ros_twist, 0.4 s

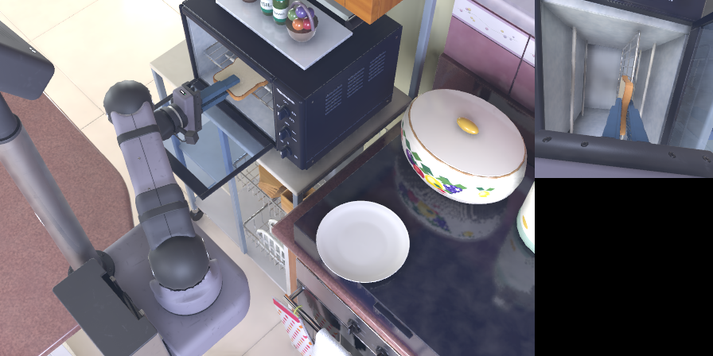R 491 382 134, 99 0 -13, -13 0 -99, 10. Camera -147 -548 1426, 33 43 -84, 74 -67 -5

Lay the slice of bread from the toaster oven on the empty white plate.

twist: {linear: {x: -0.028, y: 0.000, z: 0.033}, angular: {x: 0.01, y: 0.09, z: -0.02}}
gripper: {position: 0.010}
